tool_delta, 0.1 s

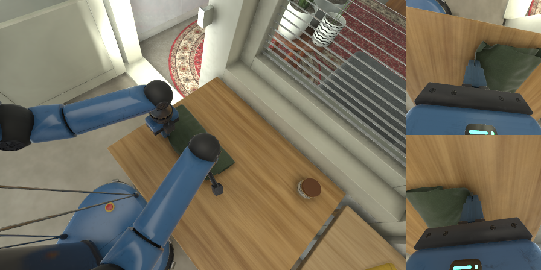R 47 665 180, 1 100 1, -76 1 -65, 2. L -73 666 325, 0 100 0, 76 0 65, 2. Base. Camera 679, 9 90 43, 100 -9 0

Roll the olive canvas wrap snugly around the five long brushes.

R500500502500500500498 L500500502501500500498 B500500500
